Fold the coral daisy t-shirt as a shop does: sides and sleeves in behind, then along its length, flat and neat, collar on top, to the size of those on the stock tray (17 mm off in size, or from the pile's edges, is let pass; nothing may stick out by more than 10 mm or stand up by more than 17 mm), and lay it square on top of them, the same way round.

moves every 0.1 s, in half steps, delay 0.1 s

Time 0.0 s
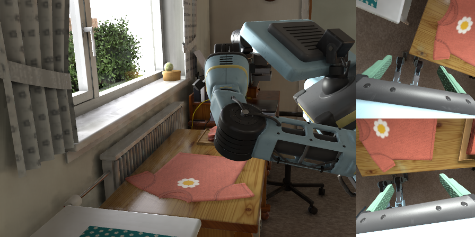C515 R564568599499600501513499599110e636529624 L537577502500600500512500599110e535556434

hold
B501499499
B502496498
B504491497
B507486495
B509482492
B510479490
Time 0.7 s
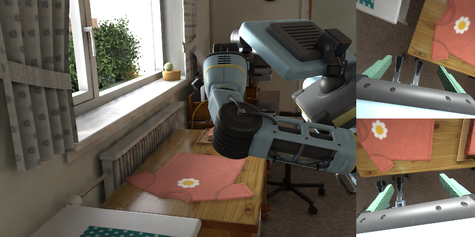C515 R564568603499600501514499599110e636529627 L536576506500600500513500599110e533556438

B512475489
B514472489
B515469487
B516467486
B518464485
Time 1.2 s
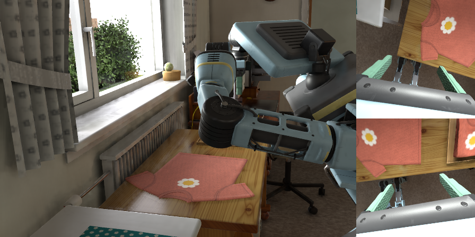C515 R564568621499600501518499598110e637529642 L532577526500600500517500599110e527556457

B518463484
B518462484
B519462484
B519462484
B518462484
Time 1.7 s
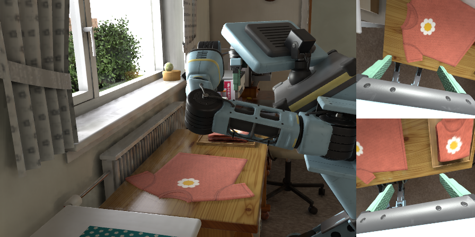C515 R566568647499600501524499597110e639529664 L528577554500600500523500597110e518556486

B517463484
B517465485
B516467486
B515470487
B514473488
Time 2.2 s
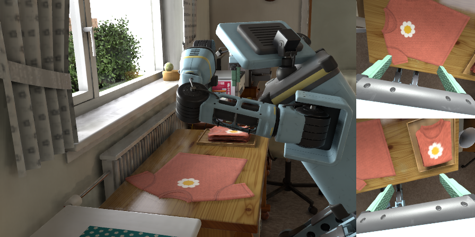C515 R568568672500600501530500596110e643529684 L526577581500600500528500596110e512556514

B512476490
B510480492
B508484493
B506488495
B503492497
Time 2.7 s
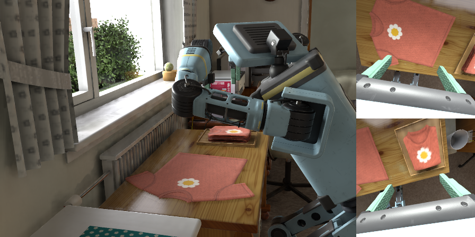C515 R571568687500600501533500594110e646529697 L525577598500600500532500595110e509556531

hold
hold
hold
hold
hold
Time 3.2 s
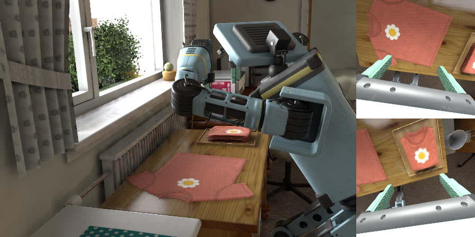C515 R571568689500600501534499594110e647529699 L525577600500600500532500595110e509556534

hold
hold
hold
R500492500e502490498 L500492500e502488498
R502476500e505474495 L502476500e504472497
R502460500e505458493 L502458500e506460499
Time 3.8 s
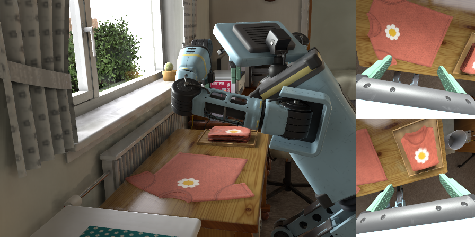C515 R571568690500600501534500594110e647528699 L525576601500600500532500595110e509555534

R500448498e503450490 L500448498500500502500e508454501
R500450500500500502500e503450490 L500450500e508456499
R500458500e505456495 L500458500e506460499
R500462500e502456496 L500462500e506460497
R500460500e501452494 L500460500e506458497
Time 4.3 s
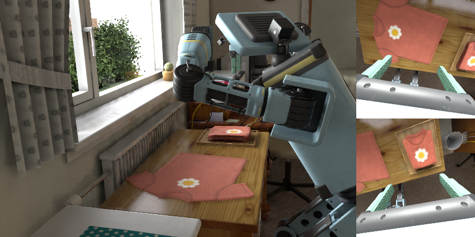C515 R572555689499600501534500594110e648516697 L525563601499600500532500595110e511543534

R500458500e501452494 L500458500e506460499
R500462500e498454496 L500462500e506462499
R498476502500500498500e498458500 L498476502500500498500e505470495
R498494502 L498496502
hold
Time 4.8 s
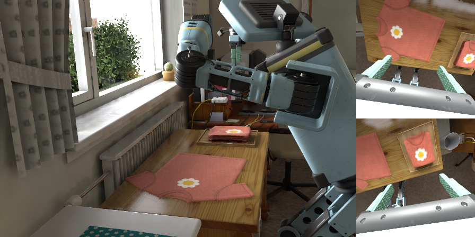C515 R572545690499600501534500594110e648504696 L525554601500600500532500595110e512533533

hold
hold
hold
L497506490500506500500e498492486
L496518479500514500495e494488465
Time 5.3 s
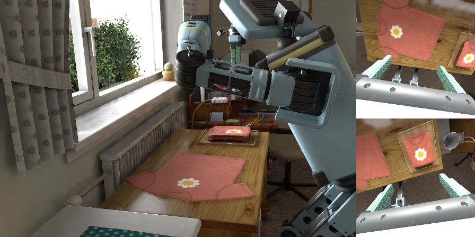C515 R571546690500600501534500594110e648503696 L525554601500600500532500595110e512533533

L495524473500518500500e493490459
L495526471500520500492e493496459
L496526469500522500500e494494453
L496530465500524500495e496490451
L494534463500526500500e496494449
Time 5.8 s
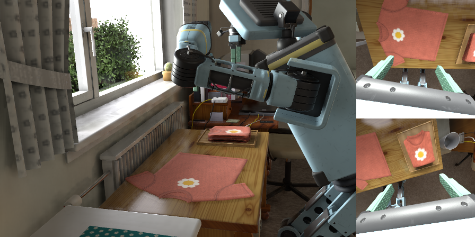C515 R571546690500600501534500594110e648503696 L524561594500600500548500588101e510531523

L493536461500528500496e496500449
L493536459500528500500e496510453
L493538459500528500495
L493542457500530498500
L493542455500532500495
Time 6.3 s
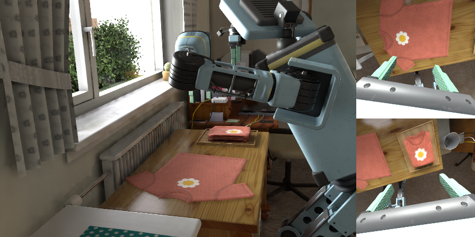C515 R571546690500600501534500594110e648503696 L522571583499600500568500573087e509532510

L492542453500532500500
L492544453500532500495
L492544453498534500500
L492544451498534500495
L494544451500534500500
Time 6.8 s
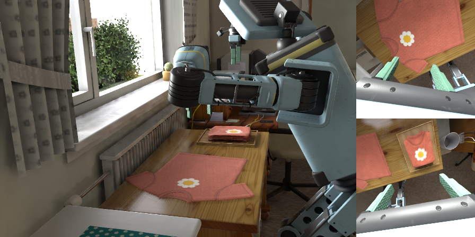C515 R571546690499600501534500594110e648503696 L520582571500600500587500549077e509542496

L494546451500534500495
L492544453500532500500e515524445
L492544453500532500495e518516450
L491542455500532500500e518520450
L493542455500532500496e520522452
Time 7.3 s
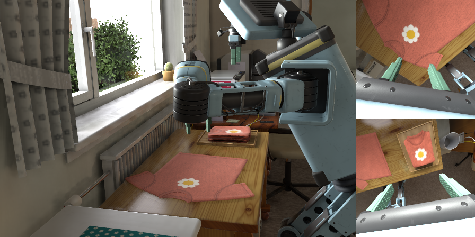C515 R571546690499600501534500594110e648503696 L518594558500600500598500519062e512549482

L493542455500532500500
L493538457500530500496
L493540459500528500500
L493536461500528500496
L494534463500526502500
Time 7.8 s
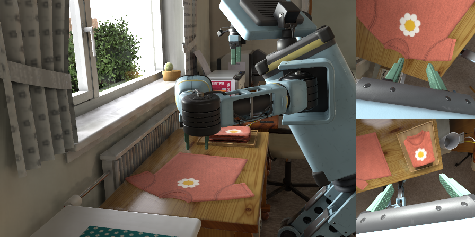C515 R571546690499600501534500594110e648503696 L516606546500600500600500490054e518555469

L494534465500524500497
L494530467500522500500
L496528469500520500500
L497524473500518500500
L497520477500516500500
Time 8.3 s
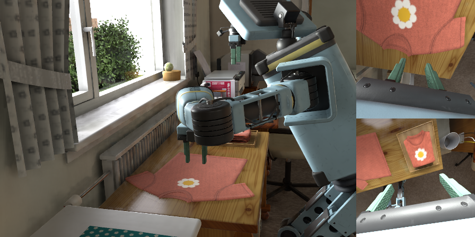C515 R571546690499600501534500594110e648503696 L514614537500600500595500468047e524558460

L497512488500510502500
L498504496500504500503
L500500500500500500500
L500500500500498500495
hold
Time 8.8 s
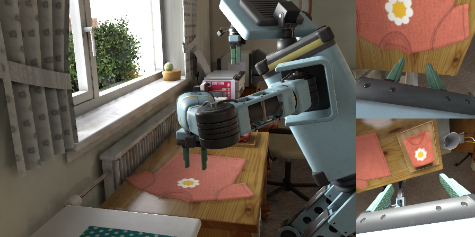C515 R571546690499600501534500594110e648503696 L514617533500600500592500461050e526559458

L500500500500500500500
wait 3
R502502502
R503506506
R507512511498502502500
R510518515496502503500e517518508
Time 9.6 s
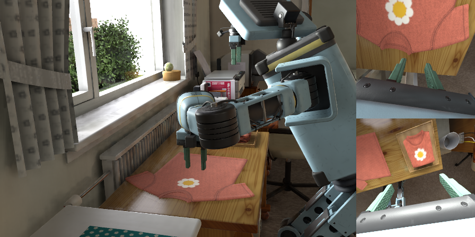C515 R572547690499600501534500594110e648504696 L514617533500600500592500461045e526559458

R512522520496502503500e521520511
R514526522494502503500e521528513
R514534522492502503500e522536515
R514542522491500505500e524544517
R514546520491500505500e524550519
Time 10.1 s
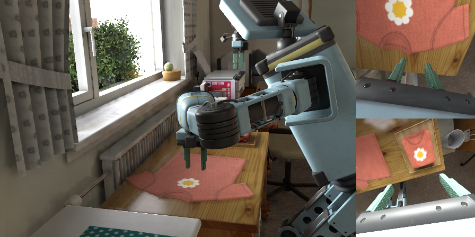C515 R575554696496600494535507593110e653511700 L514617533500600500592500461045e526559458

R512554516489498505500e520556518
R507562509489496505500e514562520
R502566502489494507500e512566520
R495570493487490507500e506568519
R488574482485488506500e494576519
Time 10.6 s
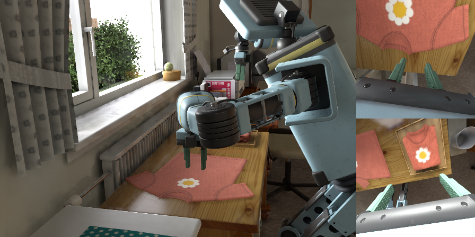C515 R577570699490598484531518593110e659527705 L514617533500600500592500461045e526558458

R481576472487484507500e488580519
R474574461487480507500e480580518
R470572450487478507500e470576515
R465568439489474507500e460574513
R460562429491470507500e450568510
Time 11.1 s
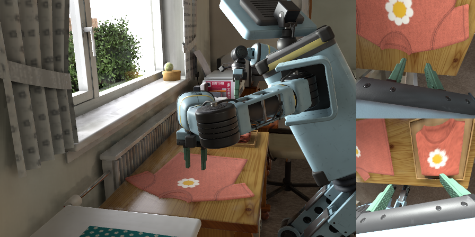C515 R571590689489595470513531594110e654548709 L514617533500600500592500461045e526558458

R455552422493468509500e441558507
R458550416495466507500e435552504
R462544413497464506500e426548499
R464536409501462508500e424536497
R466530409503460508500e420524495
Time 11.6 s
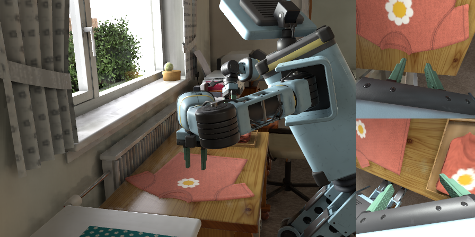C515 R560604667494593463481536592110e637564711 L514617533500600500592500461045e526558458

R470526410505460509500e415518490
R476522415507460507500e413512486
R483520419509460507500e417500484
R489516426511460507500e420492482
R492514433513460508500e424486481
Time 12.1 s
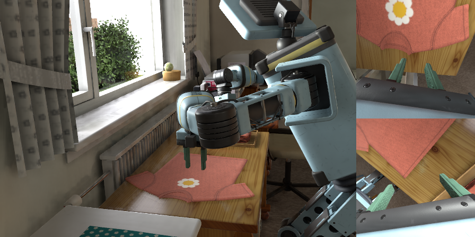C515 R553611644501595468446527580110e615568708 L514617533500600500592500461045e526558458

R495514443515462508500e426478477
R498512451515464508500e436476478
R501512458515468508500e440474477
R502512466515470508500e447474476
R503512474515472506500e452472476
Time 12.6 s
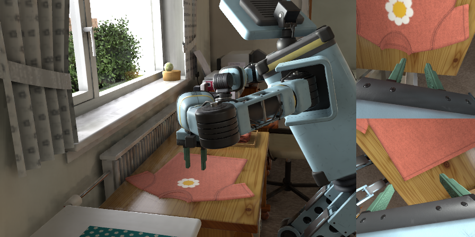C515 R551614630503598483421513560110e596563703 L514617533500600500592500461045e526558458

R502510480516476504500e458470479
R502508486514480504500e464472480
R503506490512482503500e472478483
R503506494510486503500e478480485
R502504496508488503500
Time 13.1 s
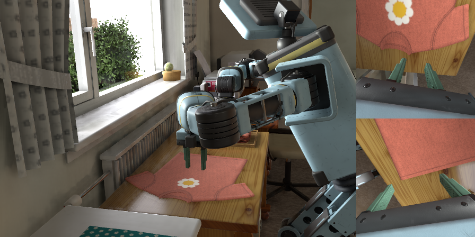C515 R552617625501600496410503543110e585556697 L514617533500600500592500461045e526558458

R500504498506492503500e489488493
R500502500504496500500
R500500500502498500500
hold
hold
R502512500500500500494 L502512500
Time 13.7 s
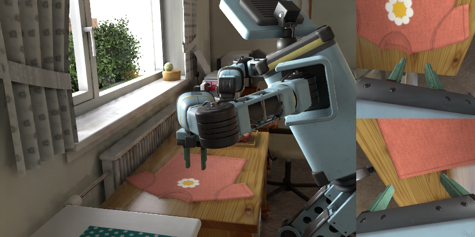C515 R552617625500600500408500539110e582553695 L514617533500600500592500461045e526558458

R502522500500500500484 L502524502
R502530502 L504532502
R504536502500500500489 L504534502
R506540503 L506540503
R504542502500500500489 L506542503
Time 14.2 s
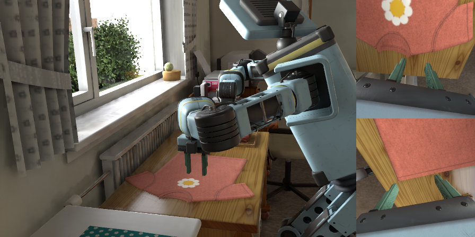C515 R553623625500600500408500538083e582556695 L515623534500600500592500461045e526561458

R503544504 L508546503500498500500
R504546502498498500489 L505546505e497514508
R504546502 L505546505e497514506
R504544502500500500490 L506542503e497514510
R504540502 L508542503
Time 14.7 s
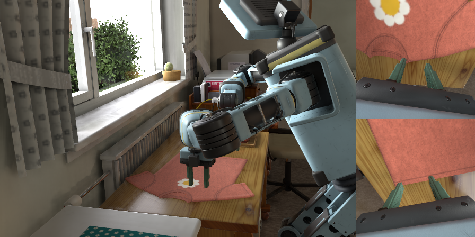C515 R554635626500600500407501538061e583563695 L516635535500600500593500462045e525566460

R504536502500500502494e502512498 L506538503
R504532502 L504532502
R502526502500498500500 L504526502
R500514500
R500504500 L500504500
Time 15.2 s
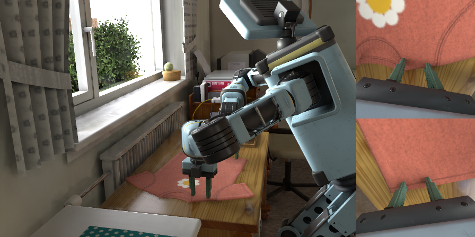C515 R555645627500600500407500537045e584568694 L518645536500600500592500462045e525570462

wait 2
L500500500
R500502500 L500502500500498500500
R500504500 L500506498
R500506500 L500506500
R500506500 L500506500
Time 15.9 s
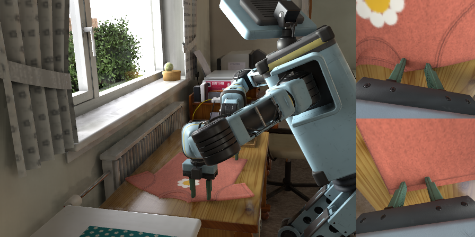C515 R555646627500600500407500537045e584568694 L518646535500600500593500463045e525570462

L500506500
R500506500 L500508500
hold
hold
L500506500
R500504500
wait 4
R500506500500500500492 L500506500500500500492
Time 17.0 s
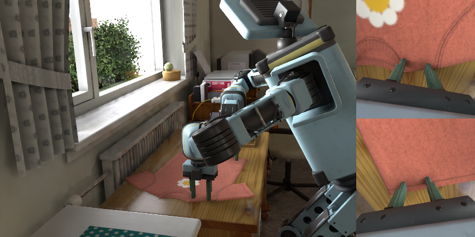C515 R555646627500600500407500537045e584568694 L518646535500600500593500463045e525570462

hold
hold
hold
R500504500500500500496 L502506498500500498496
hold
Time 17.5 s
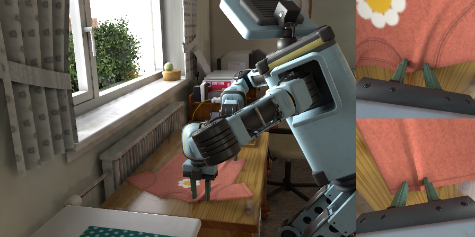C515 R555646627500600500407500537034e584568694 L518646536499600500593501463034e525570462

hold
L500506498498500500500
R500506500500500498494 L500506498498500500494
hold
hold
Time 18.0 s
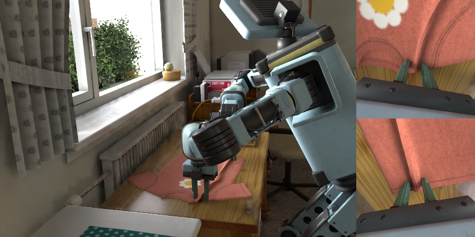C515 R555646627500600500407500537028e584568694 L518646536499600500593501463029e525570462

hold
R502504500500500500495 L502506500500500500495
hold
hold
R500506502
R500506502500500500495 L500506498500500498494
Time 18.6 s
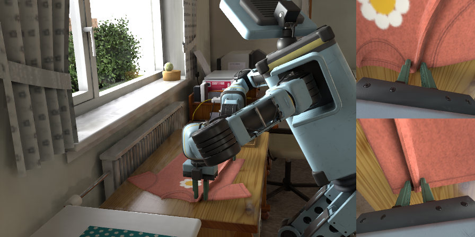C515 R555646627500600500407500537023e584568694 L518646536499600500593501463024e525570462

hold
hold
hold
R502504500500500498494 L502506498498500500495
hold
R500506500
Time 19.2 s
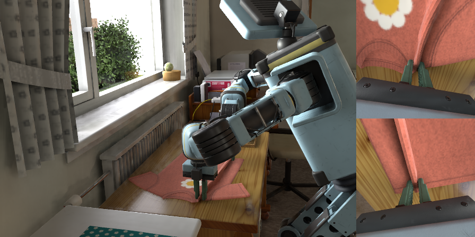C515 R555646627500600500407500537014e584568694 L518646536499600500593501463014e525570462

hold
R500506502500500500496 L500508500500500498495
hold
L502506498
hold
R502504500500502500496 L502506498498500500497
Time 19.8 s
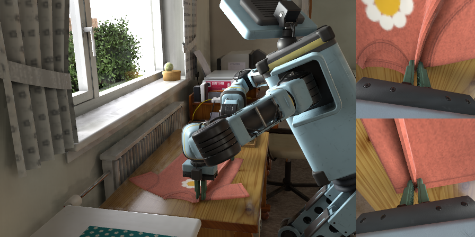C515 R555646627500600500407500537010e584568694 L518646536500600500593500463008e525570462

hold
R500506502 L500506498500500498503
hold
L502506498500500500495
hold
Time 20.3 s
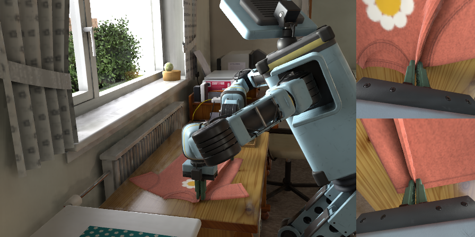C515 R555646627500600500407500538005e584569694 L518646536500600500593500463006e525570462

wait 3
L500508500
hold
L502506498
hold
hold
R500504500
hold
R500506502
hold
hold
L500508500
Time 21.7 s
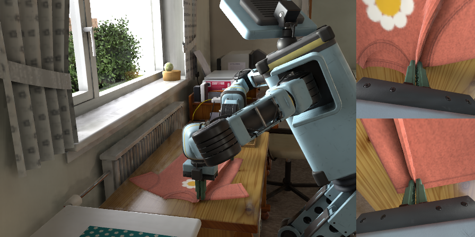C515 R555646627500600500407500538005e584569694 L518646536499600500593501463004e525570462

hold
hold
R500504500 L502506498
hold
R500506502
hold
hold
L500508500
hold
R500504500
L502506498
R500506502
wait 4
L500508498
hold
hold
hold
L502506498
hold
hold
hold
R500504500
hold
hold
R500506502
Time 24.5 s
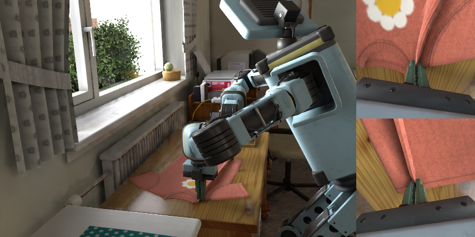C515 R555646627500600500407500538005e584569694 L518646536499600500593501463004e525571462

hold
hold
L500508500
hold
L502506498
R500504500
hold
R500506502
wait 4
R500500502 L500502500498500498500
R498496504 L498498500
R496494503 L498494500498500498500
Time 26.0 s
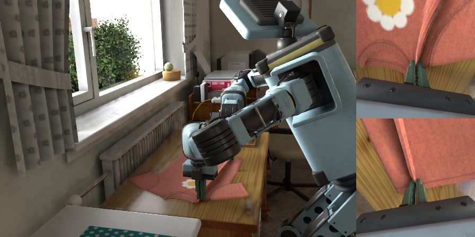C515 R555646627500600500407500538004e584569694 L518646536500600500593500463004e525571462

R494490503 L496490500
R489484505 L490484503
R483478506 L483478506
R479476508500498500500 L479476508
R479476510 L479476508
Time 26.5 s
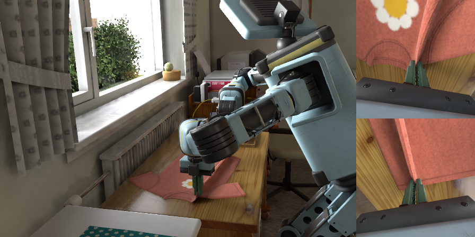C515 R552642628500600500407500538004e584566695 L515642536500600500593499463004e524569463

R481476510 L479476508
R479476510 L479474508
R479476508 L479474508
R479476508 L477476507
R477472509 L475474509
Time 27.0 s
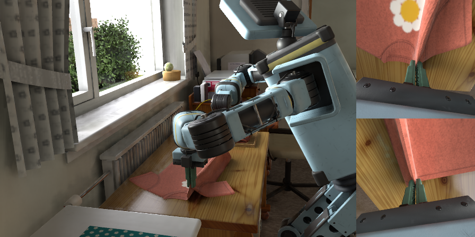C515 R546635630500600500407500537004e584562695 L509635538501600499593499463004e523567464

R473468511 L473470511
R470468513 L471466511
R470468513 L471468511
R471468511 L471468511
R471468511 L470468513
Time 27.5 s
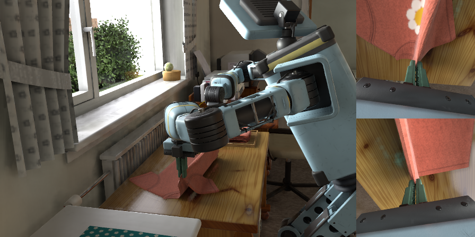C515 R539627634500600500407500537004e583558695 L502627541501600499593499463004e520564467

R471466511e491476495 L470466513
R471468511 L470466513e488482515
R471468511 L471468511e488480517
R470466513 L471468511
R470468513 L470468513
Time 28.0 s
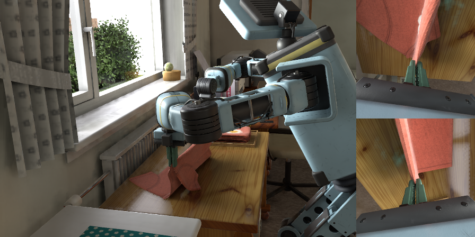C515 R531618637500600500407500537004e581552694 L494618545501600499593499463004e517560472

R471468511 L470468513
R471468511 L471468511
R471468511 L471468511
R477474509 L477472509
R481480508 L481480508
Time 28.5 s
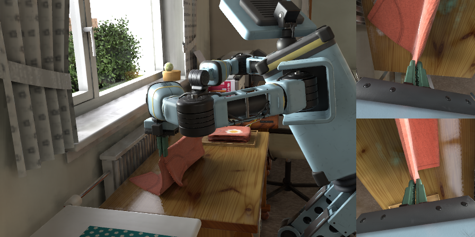C515 R523609640500600499407500537004e579549693 L486609548501600499593499463004e514556476

R483482506502500500500 L483484506
R485484506 L485484506
R492490503
L498496502
R500500500
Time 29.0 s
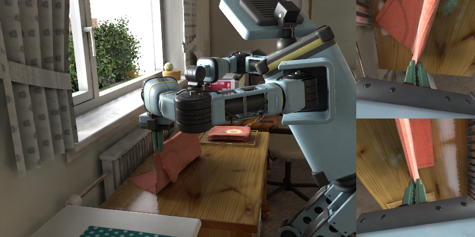C515 R520605641500600500407500537004e578547691 L483606549501600499593499463004e513555479

hold
hold
hold
hold
hold
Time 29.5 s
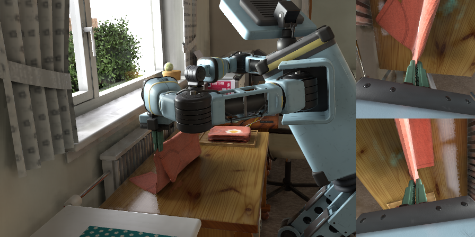C515 R520605641500600500407500537004e578547691 L483606549501600499593499463004e513555480

hold
hold
hold
hold
R502504500 L500504498
R504508498500502500500 L502508496
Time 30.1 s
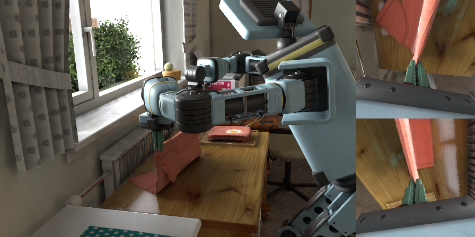C515 R520605641500600500407500537004e578547691 L483606549501600499593499463004e513555479

R506512499 L506508497500500502500
R508512499 L508508497
R513516495500500502500 L513514495502500502500
R519520492 L517520492502500502500
R521522492502500504500 L521522490502500504500
